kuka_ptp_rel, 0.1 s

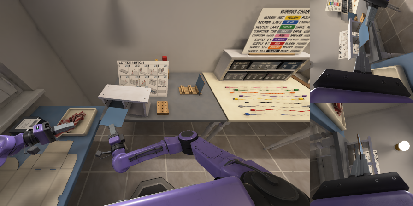R joints 49 -2 81 88 -71 95 -21, 471 183 109, 96 29 0, 0 0 100, 3. L joints 131 105 38 103 -11 -64 19, 473 369 179, 48 -82 -31, -16 27 -95, 0. Torso joints 745. Base. Head -10 48. Camera 128 -13 659, 66 -12 -74, -17 -98 0

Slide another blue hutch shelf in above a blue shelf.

R: PTP_REL {A1 0.54, A2 -1.40, A3 0.21, A4 -2.50, A5 1.15, A6 -1.72, A7 1.28}
R: GRIP(0.5)
L: GRIP(0.4)
